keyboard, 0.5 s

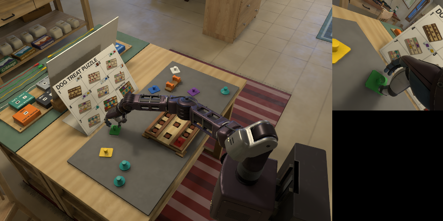R -262 1068 897, 0 100 0, -97 0 24, 35, tips 13 15 104, 20 63 106, 5 63 105, -8 34 55, -18 33 50. Base. Camera 1120, 0 73 68, 100 0 0

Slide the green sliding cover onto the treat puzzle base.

> f8 x18 thumb 0 7 0 index 0 -12 0 middle 0 -9 0
